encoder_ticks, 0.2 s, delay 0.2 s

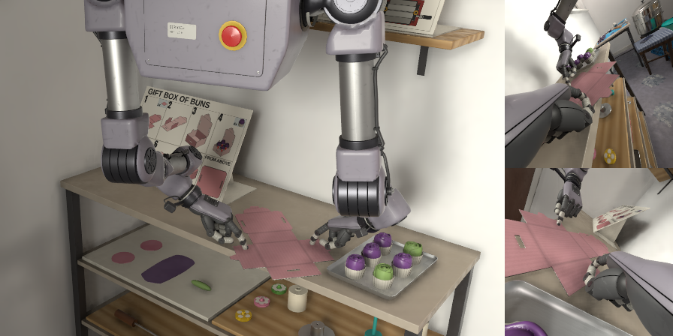R joints -7 8 83 56 -60 -81, 363 -195 -3, 9 15 -98, 49 86 18, 0, tips 33 78 94, 27 111 121, 5 40 64, -11 38 58, -27 36 55. L joints -11 -6 87 43 -73 -93, 297 86 -2, 3 -18 -98, -17 97 -18, 0, tips 33 -78 95, 27 -111 121, 5 -40 63, -11 -38 58, -27 -36 55. Torso joints 680. Base. Camera -1036 -359 764, 90 25 -36, 28 -96 4
1969,2138,2990,2691,1369,1128,0,33,78,94,27,111,121,5,40,64,-11,38,58,-27,36,55,1927,1981,3034,2538,1217,987,0,33,-78,95,27,-111,121,5,-40,63,-11,-38,58,-27,-36,55,680,0,0,2048

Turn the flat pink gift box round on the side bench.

1956,2131,2995,2685,1375,1123,0,33,79,94,27,110,121,5,40,64,-11,38,58,-26,36,55,1972,2012,2991,2567,1217,988,0,33,-78,96,27,-110,121,5,-40,63,-11,-38,58,-27,-36,55,680,0,0,2048
